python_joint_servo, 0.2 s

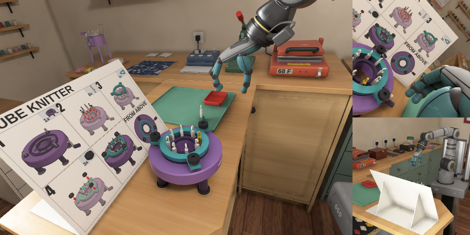R joints 29 -12 1 110 9 46 -15, 422 -151 228, 0 0 -100, 96 -29 0, 44, tips 13 11 104, 18 68 106, 3 68 105. Torso joints 539. Base. Camera 439 299 425, 23 -82 -52, -97 -20 -11
arm.servo_j([0.502, -0.218, 0.023, 1.919, 0.159, 0.811, -0.253])
arm.gripper.move(0.044)
arm.move_thumb(0.013, 0.011, 0.104)
arm.move_index(0.018, 0.068, 0.106)
arm.move_middle(0.003, 0.068, 0.105)
torso.move(0.539)
base.move(0.000, 0.000, 0.000)

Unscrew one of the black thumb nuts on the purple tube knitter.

arm.servo_j([0.521, -0.209, 0.064, 1.924, 0.095, 0.786, -0.132])
